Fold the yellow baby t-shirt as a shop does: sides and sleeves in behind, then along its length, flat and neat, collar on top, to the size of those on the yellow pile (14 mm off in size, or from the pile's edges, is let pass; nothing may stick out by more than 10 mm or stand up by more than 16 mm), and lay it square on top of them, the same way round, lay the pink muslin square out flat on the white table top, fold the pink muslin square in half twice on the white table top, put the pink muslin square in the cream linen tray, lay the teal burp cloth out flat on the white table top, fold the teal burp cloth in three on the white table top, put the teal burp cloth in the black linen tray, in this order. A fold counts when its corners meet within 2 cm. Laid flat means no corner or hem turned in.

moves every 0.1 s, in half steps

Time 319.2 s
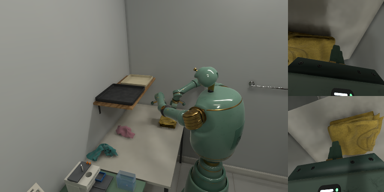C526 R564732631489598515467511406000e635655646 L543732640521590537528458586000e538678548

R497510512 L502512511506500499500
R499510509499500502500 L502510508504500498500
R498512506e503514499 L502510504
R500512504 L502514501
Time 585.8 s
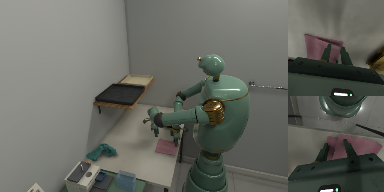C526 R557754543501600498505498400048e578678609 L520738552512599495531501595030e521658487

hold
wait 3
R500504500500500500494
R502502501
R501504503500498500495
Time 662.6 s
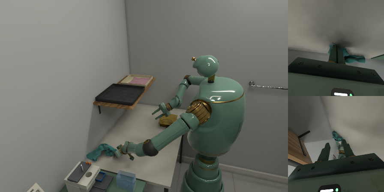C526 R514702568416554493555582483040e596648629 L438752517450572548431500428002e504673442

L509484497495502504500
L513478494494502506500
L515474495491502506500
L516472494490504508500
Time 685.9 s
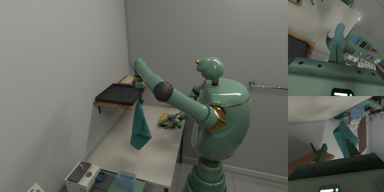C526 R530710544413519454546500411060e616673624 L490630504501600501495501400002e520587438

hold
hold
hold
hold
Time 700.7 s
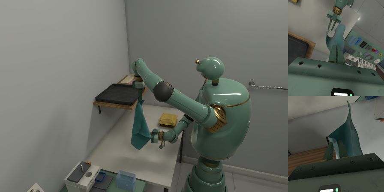C526 R489710517404510525475500403018e586702560 L490630504501600501495501400002e519587438

R502500501500500500495
R500498500500500500495
R500498500500500500496
R500498500500500500497
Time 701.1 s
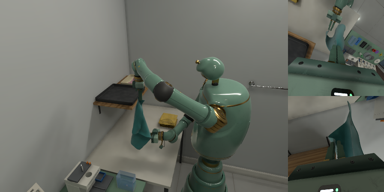C526 R489710518404510525475500403009e586702560 L490630504501600501495501400002e519587438

R501500498500500500497
hold
R502500501500500500497
R502498501
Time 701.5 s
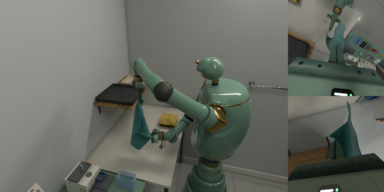C526 R489710517404510525475500403002e586702560 L490630504501600501495501400002e520587438

hold
R500498500500500500504
hold
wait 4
R505498508504498498500 L501502498497504501500
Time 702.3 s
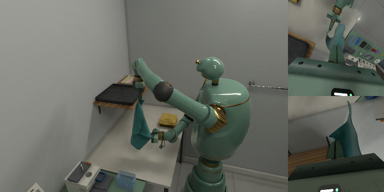C526 R489709518404511524475501403002e586702560 L490630504501600501494501400002e520587438

R507494514509496494500 L502504497494510501500
R509492523511494490500 L502506494493514503500
R510490525512492489500 L500508493492514505500
R511488526512492489500e501494546 L498510492492516505500
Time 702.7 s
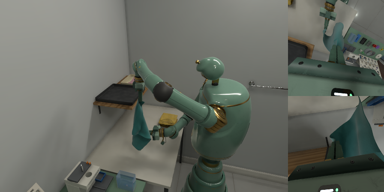C526 R491708522403515521480509402002e588702567 L490631503499600497486497401002e519588438

R512488529515492488500 L500510493492518505500
R513488532516490486500 L501510491492520505500
R514488533516490486500 L499510490491520503500
R514488533517490485500 L499510490491520503500
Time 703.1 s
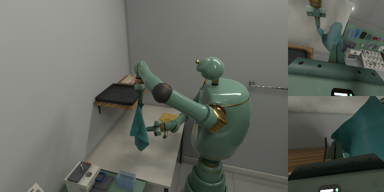C526 R493706528404522516488521403002e588700577 L489633501495600491472490404002e518589438

R514488533519490486500 L498512492491522503500
R514486533517490485500 L498514492490524505500
R514486533517492485500 L498514492490522505500
R514486533517492485500e499480542 L500512493490522505500
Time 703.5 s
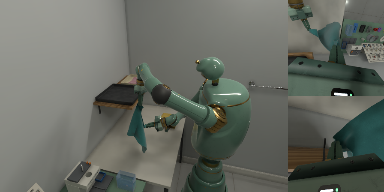C526 R497703536406532513500536407002e590697587 L489637499489598485456481412002e517591438

R514486533517490485500 L500512493491522503500
R513484532517490485500 L500516493491522503500
R513486532517490485500 L500516493492522505500
R515484531517490485500 L500516493491522506500
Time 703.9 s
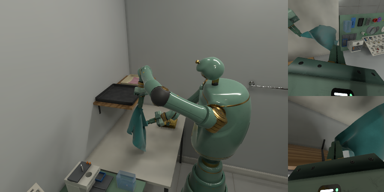C526 R500700544409541510511547412002e590692595 L489640498483597481443474422002e516593438

R516484534517490485500 L502518494490524505500
R516484534517490485500 L502522494490524505500
R514484533517492485500e496472536 L502522494490524505500e488522497
R515482531517492485500 L500522493490524505500
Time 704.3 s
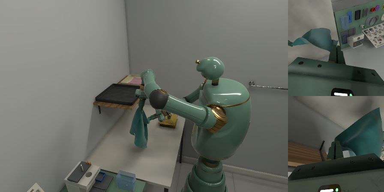C526 R503697550413549510522554419002e590687603 L489644497476594477432467434002e514596437

R517482532517490485500 L499524494490526505500
R517482532517490485500 L500526496487526506500
R515482531517490485500 L502524497487524506500
R515480529517490485500 L502526497490524505500
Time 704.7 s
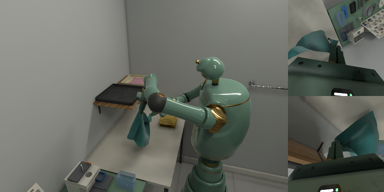C526 R507692558419558510535562430002e590681609 L489651496467591474422458453002e512600437

R514482526517490485500 L502526497491524503500
R513482525517492485500 L502524497491524503500
R512482522516492486500 L502522497490524505500
R511482519516490486500 L504524498490524505500
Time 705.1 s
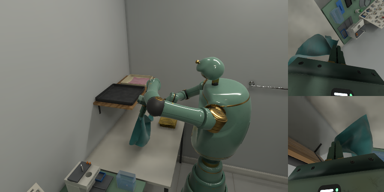C526 R509689563425565512547565440002e589676613 L489656495460588474417453471002e511605436

R511480519516490486500 L503524499491522506500
R511478519517490485500 L503526499491524506500
R511478516517492485500 L503528499490524505500e489538498
R509478515517492485500 L502530501490524505500
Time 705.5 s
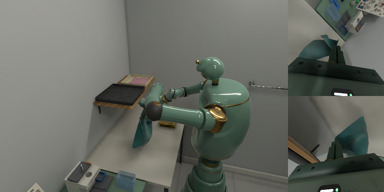C526 R512684566431571515557566452002e586670616 L490662495452584476415448489002e509611435

R510478514517490485500 L502530501490524505500
R512476515517490485500 L503530499490524505500
R512476515516492486500 L503528499490524505500
R509478513515492488500 L503526499490522505500
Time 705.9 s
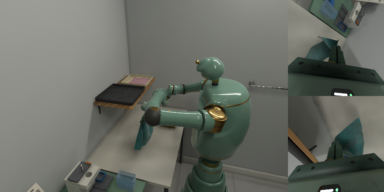C526 R514679570437575520567565464002e583664618 L490669495445580478417445508002e507618435

R509482513513492487500 L503526502491520503500
R507482512512494489500 L503524502492518505500
R507482512511494490500 L503518502493518503500
R505486508510494492500 L503514499495514504500
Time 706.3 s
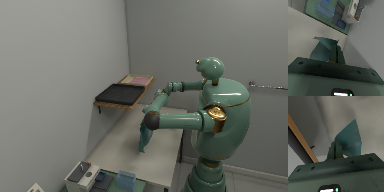C526 R515676572442578523574562473002e580658619 L491673496440578482420444522002e507624434

R504490505507496493500 L501512498496510502500
R503494502 L500508500497506501500
hold
R502500501
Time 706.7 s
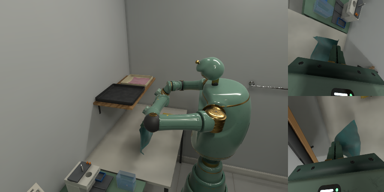C526 R515675573444579524576561476002e579656619 L491675496439577483422444526002e506626434

hold
hold
hold
hold
